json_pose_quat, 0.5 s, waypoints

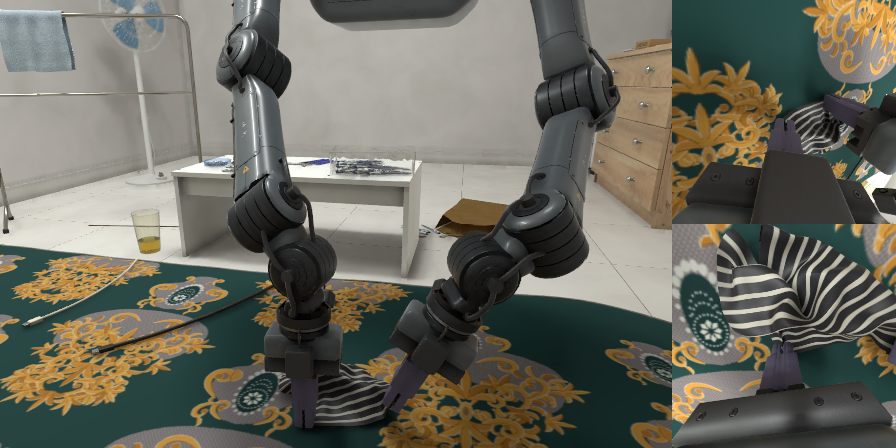R 490 -29 161, 7 1 -100, -17 98 -1, 2. L 464 88 192, 7 -45 -89, -7 -89 45, 3. Base. Camera 977 156 584, -92 -26 -29, -27 96 -1
{"right": {"position": [0.490, -0.029, 0.161], "rotation": [0.036, -0.087, 0.996, 0.000], "gripper": 0.002}, "left": {"position": [0.464, 0.088, 0.192], "rotation": [0.232, 0.971, -0.028, 0.041], "gripper": 0.003}, "base": [0.000, 0.000, 0.000]}

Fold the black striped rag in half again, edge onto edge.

{"right": {"position": [0.484, -0.030, 0.185], "rotation": [0.058, -0.074, 0.996, 0.013], "gripper": 0.000}, "left": {"position": [0.461, 0.088, 0.213], "rotation": [0.217, 0.974, -0.022, 0.065], "gripper": 0.006}}
